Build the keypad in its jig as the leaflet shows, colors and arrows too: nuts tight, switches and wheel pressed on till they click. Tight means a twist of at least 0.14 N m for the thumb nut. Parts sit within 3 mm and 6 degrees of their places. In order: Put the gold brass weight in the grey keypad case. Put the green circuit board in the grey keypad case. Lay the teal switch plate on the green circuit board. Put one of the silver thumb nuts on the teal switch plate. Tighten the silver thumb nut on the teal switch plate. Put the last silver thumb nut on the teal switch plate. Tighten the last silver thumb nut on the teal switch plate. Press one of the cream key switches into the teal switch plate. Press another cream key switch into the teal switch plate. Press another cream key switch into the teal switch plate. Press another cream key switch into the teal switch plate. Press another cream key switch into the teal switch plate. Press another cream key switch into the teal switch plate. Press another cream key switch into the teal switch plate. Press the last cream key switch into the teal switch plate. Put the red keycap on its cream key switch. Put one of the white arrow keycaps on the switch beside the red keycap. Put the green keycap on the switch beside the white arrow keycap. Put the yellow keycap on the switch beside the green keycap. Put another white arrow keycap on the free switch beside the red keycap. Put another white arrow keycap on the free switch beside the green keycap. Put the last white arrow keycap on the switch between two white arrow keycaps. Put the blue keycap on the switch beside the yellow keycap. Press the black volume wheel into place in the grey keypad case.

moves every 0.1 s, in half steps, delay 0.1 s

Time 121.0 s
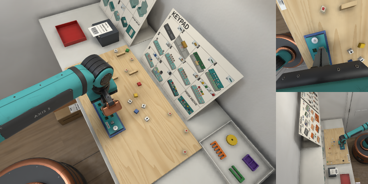C561 R474667329500600501586499550003

hold
R499498497500500500514
R499498497500500500507
R498486499
R501474498
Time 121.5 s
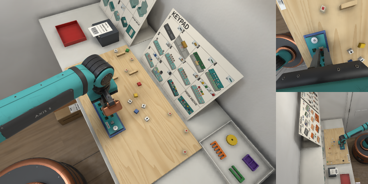C561 R474667329500600500586500550009

R524464495
R552462491500498500500
R586468488500496500500
R610478486
R626486484500494500500
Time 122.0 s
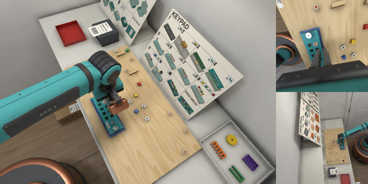C561 R487661328500600500586500552009

R634490483501494498500
R637494479501494498500
R638498476499494497500
R640498473499494497500
R642498473498494499500
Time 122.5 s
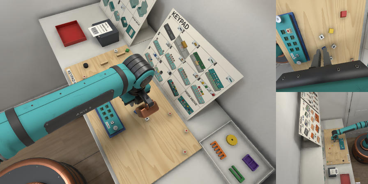C561 R513660324500600500583500555009

R644496475500494500500
R643496478500494500500
R638500478501494498500
R630504478
R606512482500496497500
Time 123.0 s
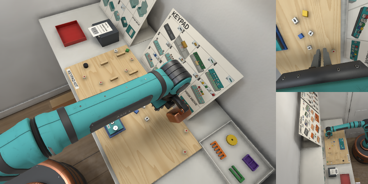C561 R538661320500600501581500558009

R578514487
R545512493
hold
hold
hold
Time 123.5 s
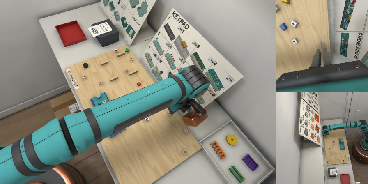C561 R548663318501600500581499559009

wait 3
R497498500
hold
hold
R497514500
R496532499
R497546500
R497550500
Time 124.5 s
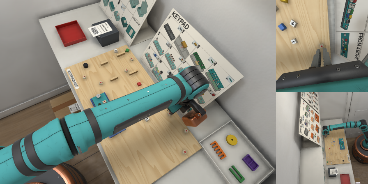C561 R548667319501600500581499559009

R497536500
R497520500
hold
hold
hold
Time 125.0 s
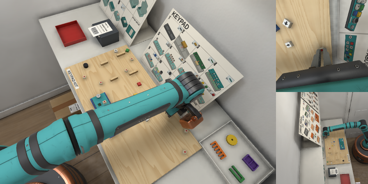C561 R547672319501600500581499559009

R498498499500500500491
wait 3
R497496500
R497490500
R496480502
R488456503
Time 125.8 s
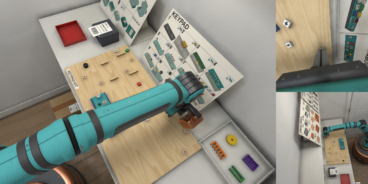C561 R547670319501600500581499559003

R473438503500502500500
R439432505
R404438506500504500500
R375460508500506500500
R361480508500506500500
